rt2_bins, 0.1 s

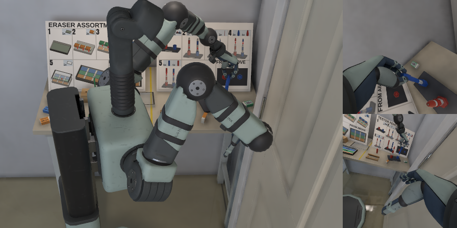R 373 -75 230, -34 24 -91, 65 76 -4, 81, tips 13 -10 103, 18 89 104, 3 89 105, -11 90 102. L 562 365 150, 0 -5 -100, -99 15 -1, 6, tips 12 -30 104, 21 -49 106, 4 -48 105, -9 -36 48. Base. Camera -111 -895 1158, 25 71 -66, 96 -29 4

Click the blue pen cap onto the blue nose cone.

0 128 128 128 128 128 128 0 128 128 128 128 128 128 128 128 128 128 128 128 128 128 127 128 128 128 255 128 128 128 128 128 128 128 128 128 128 128 128 128 128 128
